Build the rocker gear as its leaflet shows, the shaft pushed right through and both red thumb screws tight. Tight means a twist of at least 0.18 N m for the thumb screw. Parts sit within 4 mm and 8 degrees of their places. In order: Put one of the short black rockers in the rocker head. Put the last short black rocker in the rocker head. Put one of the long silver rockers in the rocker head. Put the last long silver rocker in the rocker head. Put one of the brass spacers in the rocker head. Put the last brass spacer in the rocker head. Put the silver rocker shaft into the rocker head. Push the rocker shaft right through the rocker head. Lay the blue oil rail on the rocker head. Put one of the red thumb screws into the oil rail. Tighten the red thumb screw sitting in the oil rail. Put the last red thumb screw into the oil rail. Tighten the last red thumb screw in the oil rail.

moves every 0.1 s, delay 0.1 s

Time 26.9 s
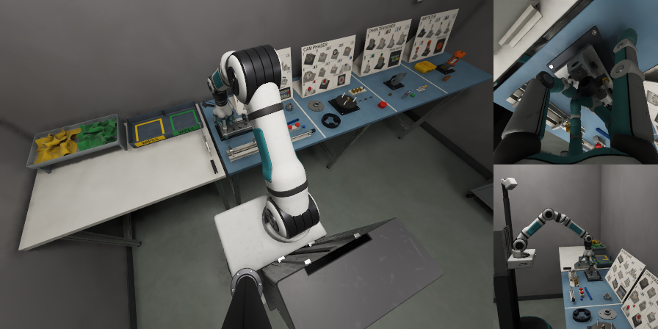C560 R468673414503600504592495538008t500488633i595469643m506510633r493510633l411471645e502554335

R500510499
R500507499
R499504499
R500503498
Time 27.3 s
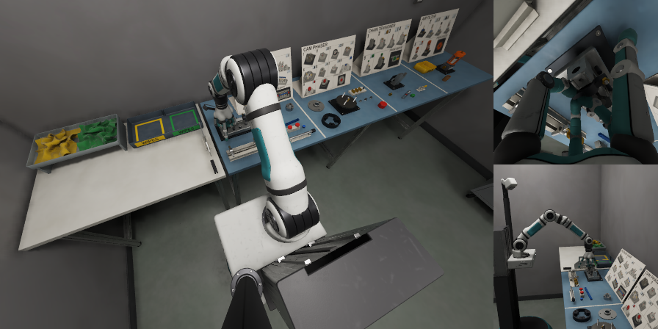C560 R468678414504600503592496538008t500488633i595469643m506510633r493510633l411471645e501556337

hold
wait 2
Rt500509493i502499499m494491492r507491491
Rt500500501i501500500m500499500r500499500
Rt500499500m500501500r500501500
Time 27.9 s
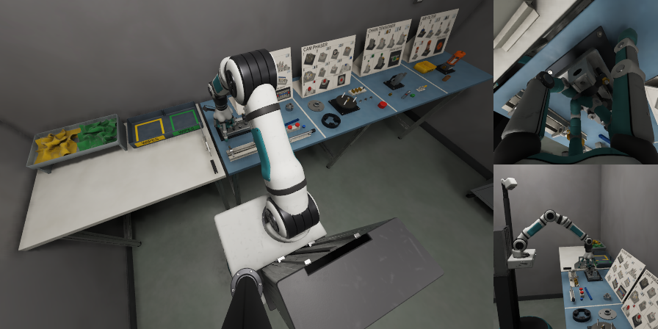C560 R467679414503600503592496538008t500488633i595469643m506510634r493510633l411471645e501557337

Rm501501500r499501500
Rt500499499
Rt500499499i502499499m501501499r499501499l498499499
Rt500495499i505498496m503504499r498504499l494498497
Rt500491499i510497493m505506499r496506499l487496492
